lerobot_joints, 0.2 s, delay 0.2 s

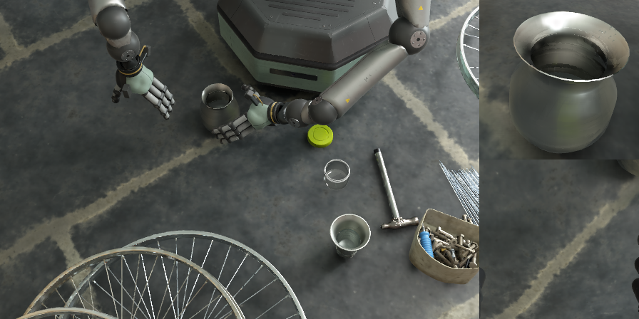R joints 86 55 -102 94 -75 -3 38, 520 -354 225, 0 0 -100, 0 100 0, 126, tips 0 -75 145, 23 74 147, 0 74 147, -23 74 147. L joints 30 13 -61 65 -51 10 99, 405 -150 83, -17 -87 -46, -98 17 2, 126, tips 0 88 137, 23 -87 138, 0 -88 138, -23 -88 138. Torso joints 119. Camera 1377 206 1587, -47 -17 -86, -25 97 -6
{"right_j1.pos": 85.8, "right_j2.pos": 55.3, "right_j3.pos": -101.5, "right_j4.pos": 93.7, "right_j5.pos": -75.1, "right_j6.pos": -3.4, "right_j7.pos": 38.2, "right_grip.pos": 100, "right_thumb_x.pos": 0.0, "right_thumb_y.pos": -75.3, "right_thumb_z.pos": 145.1, "right_index_x.pos": 23.0, "right_index_y.pos": 73.6, "right_index_z.pos": 146.7, "right_middle_x.pos": 0.0, "right_middle_y.pos": 73.6, "right_middle_z.pos": 146.7, "right_ring_x.pos": -23.0, "right_ring_y.pos": 73.6, "right_ring_z.pos": 146.7, "left_j1.pos": 30.4, "left_j2.pos": 13.2, "left_j3.pos": -61.4, "left_j4.pos": 65.2, "left_j5.pos": -51.3, "left_j6.pos": 9.6, "left_j7.pos": 98.5, "left_grip.pos": 100, "left_thumb_x.pos": 0.0, "left_thumb_y.pos": 88.1, "left_thumb_z.pos": 136.8, "left_index_x.pos": 23.0, "left_index_y.pos": -87.5, "left_index_z.pos": 138.0, "left_middle_x.pos": 0.0, "left_middle_y.pos": -87.5, "left_middle_z.pos": 137.8, "left_ring_x.pos": -23.0, "left_ring_y.pos": -87.6, "left_ring_z.pos": 137.9, "t1.pos": 119.3}

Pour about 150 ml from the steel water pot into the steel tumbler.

{"right_j1.pos": 85.8, "right_j2.pos": 55.3, "right_j3.pos": -101.5, "right_j4.pos": 93.7, "right_j5.pos": -75.1, "right_j6.pos": -3.4, "right_j7.pos": 38.2, "right_grip.pos": 100, "right_thumb_x.pos": 0.0, "right_thumb_y.pos": -75.3, "right_thumb_z.pos": 145.1, "right_index_x.pos": 23.0, "right_index_y.pos": 73.6, "right_index_z.pos": 146.8, "right_middle_x.pos": 0.0, "right_middle_y.pos": 73.6, "right_middle_z.pos": 146.8, "right_ring_x.pos": -23.0, "right_ring_y.pos": 73.6, "right_ring_z.pos": 146.8, "left_j1.pos": 30.0, "left_j2.pos": 22.4, "left_j3.pos": -55.4, "left_j4.pos": 80.6, "left_j5.pos": -57.2, "left_j6.pos": 7.7, "left_j7.pos": 106.3, "left_grip.pos": 100, "left_thumb_x.pos": 0.0, "left_thumb_y.pos": 91.3, "left_thumb_z.pos": 134.5, "left_index_x.pos": 23.0, "left_index_y.pos": -89.7, "left_index_z.pos": 136.2, "left_middle_x.pos": 0.0, "left_middle_y.pos": -89.6, "left_middle_z.pos": 136.1, "left_ring_x.pos": -23.0, "left_ring_y.pos": -89.7, "left_ring_z.pos": 136.1, "t1.pos": 119.3}
